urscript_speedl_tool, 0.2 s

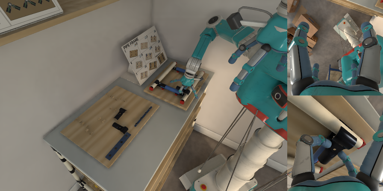R 257 749 812, -11 99 4, -64 -5 -76, 24, tips 0 -20 111, 98 0 106, 0 18 111, -97 0 107. L 250 225 291, 0 100 0, -45 0 89, 126, tips 0 73 123, 73 0 123, 0 -73 123, -73 0 123. Base. Camera 1616, 0 70 72, 100 0 0

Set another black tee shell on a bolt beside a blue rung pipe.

speedl(in_tool([0.002, -0.001, 0.008, 0.01, -0.01, -0.01]), a=5) # right
rq_move(237) # right
set_thumb([0.000, 0.000, 0.000]) # right
set_index([0.000, 0.000, 0.000]) # right
set_middle([0.000, 0.000, 0.000]) # right
set_ring([0.000, 0.000, 0.000]) # right
speedl(in_tool([0.000, 0.000, 0.000, 0.00, 0.00, 0.00]), a=5) # left
rq_move(0) # left
set_thumb([0.000, 0.000, 0.000]) # left
set_index([0.000, 0.000, 0.000]) # left
set_middle([0.000, 0.000, 0.000]) # left
set_ring([0.000, 0.000, 0.000]) # left
set_base([0.000, 0.000, 0.00])
